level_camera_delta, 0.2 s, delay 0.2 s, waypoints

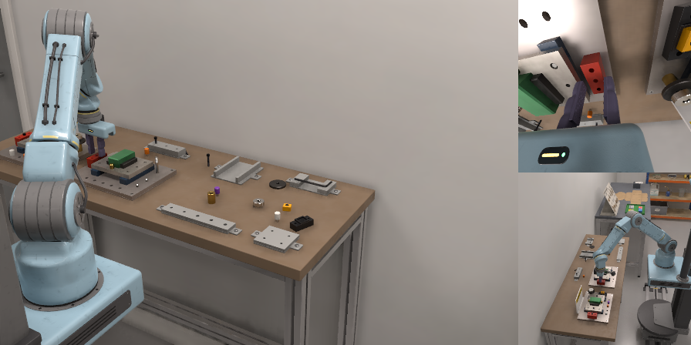R -471 685 1574, 0 100 0, -86 0 51, 28. Base. Camera 743, 0 43 90, 100 0 0

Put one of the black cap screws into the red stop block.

R500472500500500500500 B500501500
